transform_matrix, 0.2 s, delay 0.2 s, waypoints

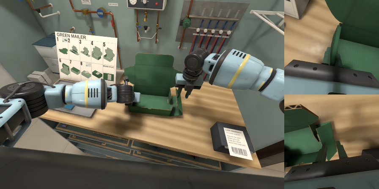R 537 -161 960, 0 0 -100, -3 -100 0, 31. L 553 109 884, 58 -1 -82, -2 -100 0, 9. Base. Head 6 49. Camera 123 8 1414, 66 7 -75, 10 -100 0
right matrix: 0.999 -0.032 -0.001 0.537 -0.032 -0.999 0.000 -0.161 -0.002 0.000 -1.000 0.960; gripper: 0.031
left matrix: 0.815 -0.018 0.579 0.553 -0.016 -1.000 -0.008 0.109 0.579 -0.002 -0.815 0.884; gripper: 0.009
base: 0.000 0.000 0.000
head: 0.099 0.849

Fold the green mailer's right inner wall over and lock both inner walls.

right matrix: 0.999 -0.032 -0.002 0.539 -0.032 -0.999 0.002 -0.176 -0.002 -0.002 -1.000 0.954; gripper: 0.000
left matrix: 0.801 -0.010 0.599 0.555 -0.014 -1.000 0.003 0.109 0.599 -0.011 -0.801 0.875; gripper: 0.005
base: 0.000 0.000 0.001
head: 0.106 0.847
